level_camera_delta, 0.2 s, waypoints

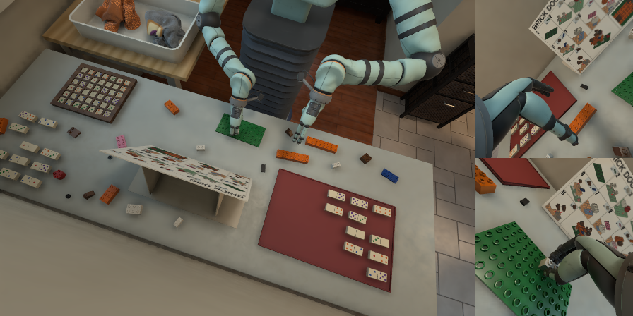R 45 831 472, 0 100 -3, -28 -3 -96, 9, tips 11 28 104, 18 49 105, 5 50 105. L 256 678 401, 0 100 0, 35 0 94, 81, tips 13 10 103, 18 -89 104, 3 -90 105. Base. Camera 1597, 6 92 39, 100 -6 0

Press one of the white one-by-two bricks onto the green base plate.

R500500500500500500491t506537478i498474485m499486493 L500500500500500500500 B500500500
